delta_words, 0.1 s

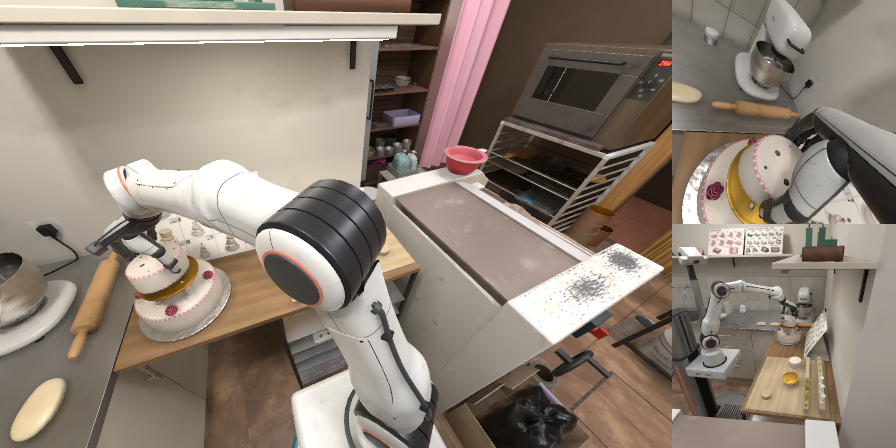R -492 484 388, 2 100 4, -96 0 29, 105, tips 21 4 176, 30 130 178, 6 130 179, -18 126 172, -40 128 155. Base. Camera 1599, 0 66 75, 100 0 0

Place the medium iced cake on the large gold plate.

R left 1 down 2 away 1 tipaway 1 close 14t500509500i500495500m500497500r500500500l500500500 B500500500
